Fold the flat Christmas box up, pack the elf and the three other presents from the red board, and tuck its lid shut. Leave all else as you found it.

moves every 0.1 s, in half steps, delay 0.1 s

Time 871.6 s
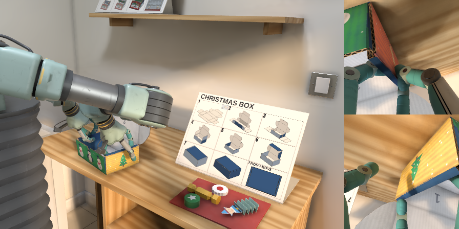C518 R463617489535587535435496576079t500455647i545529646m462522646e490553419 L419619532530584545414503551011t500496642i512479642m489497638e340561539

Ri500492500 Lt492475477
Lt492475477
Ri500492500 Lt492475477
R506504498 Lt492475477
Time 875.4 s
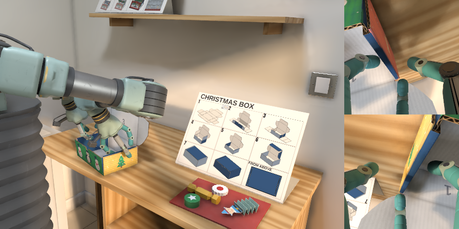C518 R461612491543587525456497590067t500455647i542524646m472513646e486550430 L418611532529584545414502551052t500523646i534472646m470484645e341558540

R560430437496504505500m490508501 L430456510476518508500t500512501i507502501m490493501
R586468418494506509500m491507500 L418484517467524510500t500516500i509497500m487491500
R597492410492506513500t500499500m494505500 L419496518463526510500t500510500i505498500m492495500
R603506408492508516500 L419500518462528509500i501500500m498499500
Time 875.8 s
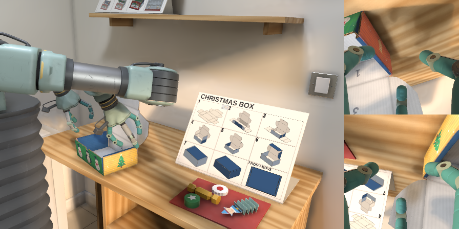C518 R471600480541589522458497591073t500455647i539523646m463521647e493539420 L406603533529591530420506559077t500540646i545474647m458476646e328549544

R603508408492508516500t500498500i502501500m497502500 L420502520462528509500t500501500i495503500m504503500
R604506409492508516500 L418502521462528509500t500499500i490506500
R603506408492508516500t500497500i503502500m497502500 L424502519464528509500i495503500m505502500
R604508409492508516500t500498500i502501500m498501500 L447500512i496503500m504502500
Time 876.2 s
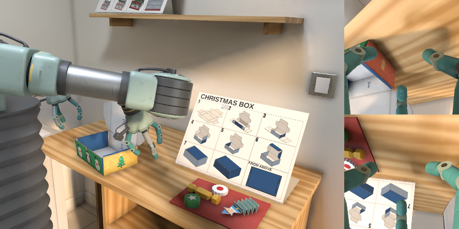C518 R488602465533593516462498593077t500453647i540523646m460523647e500538396 L392604536526596505430516569072t500541646i539477647m460478646e309545544

R604512409492508516500t500497500i502501500m498502500 Lt500497500i496502500m504502500
R606516411492508516500i502501500 Lt500489498i486508497m513507498
R604522409492508516500t500497500i503502500m497501500 L499498498498500501500t500497499i495502499m504503499
R603524410491508514500i502501500m498501500 Lt500504501i502499501m498499501
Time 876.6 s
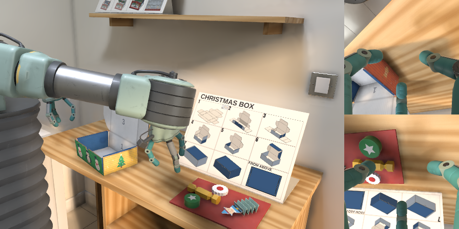C518 R506605449524597510467499594083t500450647i543525646m458525647e500536376 L387604537525597496434520572054t500534645i531482645m469482646e303543543

R602524409492506513500t500497500i503501500m497501500 Li506497501
R599524408492506513500t500498500i502501500m498501500
R599524408494506512500t500498500i502502500m497502500 Li502499500
R599524408i502501500m498501500 Lt500501500
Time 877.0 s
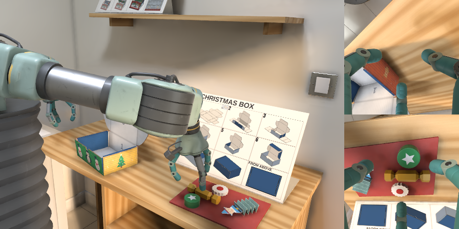C518 R524610434516599504471501596089t500447647i545526646m455526647e498536365 L388604537524597495434520572065t500541647i535480646m465480647e303543543

R600524407t500499500
R599526406
R591522414
R561514442
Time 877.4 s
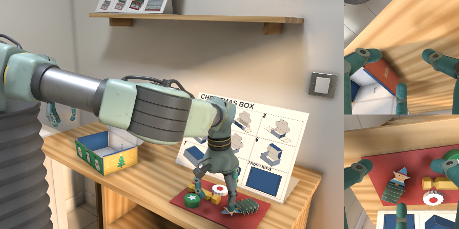C518 R541615418513599503472501596092t500446647i547527646m453527647e496536359 L388604537524597495434520572066t500541647i536480647m465480647e303543543

R528504471
hold
hold
hold
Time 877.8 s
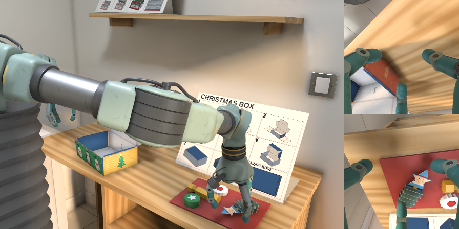C518 R547616412513599503472501596092t500446647i547527646m453527647e496537358 L388604537524597495434520572066t500541647i536480647m465480647e303543543

hold
hold
L497498500
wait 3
R497486500e502490509 L497488500e503492500
R497468500e502474509 L497470500e503474500
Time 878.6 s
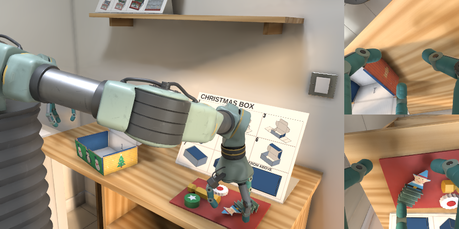C518 R547616413514599503472501596092t500446647i547527646m453527647e496537358 L388604537524597495434520572066t500541647i536480647m465480647e303543543

R497448500e503454508 L497448500e503454500
R499436498e502444506 L497436500e503442500
R498430497e502442506 L497432500e504440502
R497432500e502442506 L497434500e504440502
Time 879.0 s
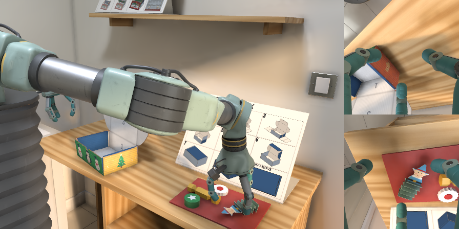C518 R547608413514599503472501596092t500446647i547527646m453527647e496528358 L387596537524597495434520572066t500541647i536480647m465480647e303534543

R497444500e502448509 L497444500e503446500
R497462500e503458510 L497462500e504458499
hold
hold
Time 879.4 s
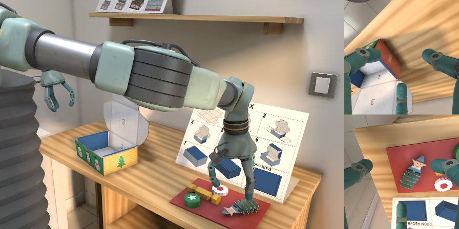C518 R547599413514599503472501596092t500446647i547527646m453527647e496520358 L387587537524597495434520572066t500541647i536480647m465480647e303525543

hold
hold
hold
hold
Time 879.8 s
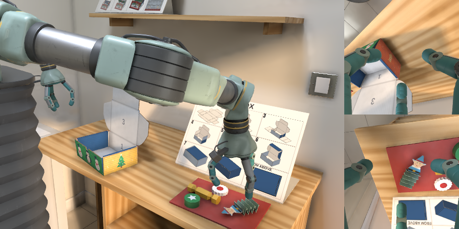C518 R547599413513599503472501596092t500446647i547527646m453527647e496520358 L387587537524597495434520572066t500541647i536480647m465480647e303526542

B502498503
B508492515
B517485530
B522480539
